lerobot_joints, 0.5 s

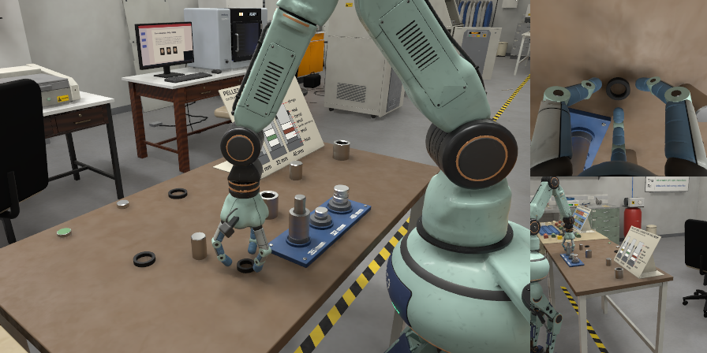R joints 3 24 125 1 24 43, 374 -18 25, 0 0 -100, 69 -72 0, 56, tips 0 -36 147, 31 18 147, -31 18 147. Torso joints 282. Base. Camera 311 693 511, 3 -92 -39, -100 -3 0
{"j1.pos": 2.7, "j2.pos": 23.8, "j3.pos": 125.3, "j4.pos": 1.0, "j5.pos": 23.6, "j6.pos": 42.8, "grip.pos": 40, "thumb_x.pos": 0.0, "thumb_y.pos": -36.2, "thumb_z.pos": 147.0, "index_x.pos": 31.2, "index_y.pos": 18.3, "index_z.pos": 146.9, "middle_x.pos": -31.1, "middle_y.pos": 17.8, "middle_z.pos": 146.8, "t1.pos": 282.4, "forward.pos": 0.0, "left.pos": 0.0, "turn_left.pos": 0.0}

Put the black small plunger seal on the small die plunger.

{"j1.pos": 2.7, "j2.pos": 25.3, "j3.pos": 125.4, "j4.pos": 1.1, "j5.pos": 22.1, "j6.pos": 42.7, "grip.pos": 38, "thumb_x.pos": 0.0, "thumb_y.pos": -33.8, "thumb_z.pos": 147.0, "index_x.pos": 29.2, "index_y.pos": 16.8, "index_z.pos": 146.8, "middle_x.pos": -29.2, "middle_y.pos": 16.8, "middle_z.pos": 146.8, "t1.pos": 282.4, "forward.pos": 0.0, "left.pos": 0.1, "turn_left.pos": 0.0}
